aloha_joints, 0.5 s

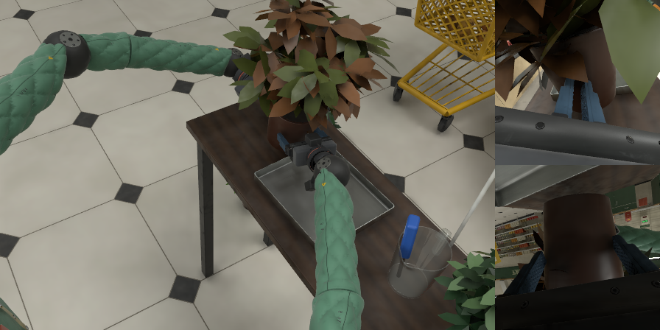R joints 74 13 -80 68 -55 26 -56, 971 253 124, 24 93 -28, -97 25 0, 97. L joints 89 46 -115 56 14 74 -135, 980 385 127, 13 -99 -10, -91 -7 -42, 13. Torso joints 681. Camera 281 -506 1108, 38 55 -74, 85 -52 5
[1.561, 0.805, -1.999, 0.974, 0.238, 1.295, -2.361, 0.11, 1.288, 0.227, -1.396, 1.194, -0.953, 0.461, -0.974, 0.88, 0.681]

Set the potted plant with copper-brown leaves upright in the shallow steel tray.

[1.565, 0.694, -2.008, 1.002, 0.232, 1.308, -2.377, 0.11, 1.356, 0.410, -1.538, 1.411, -0.985, 0.266, -0.817, 0.84, 0.680]
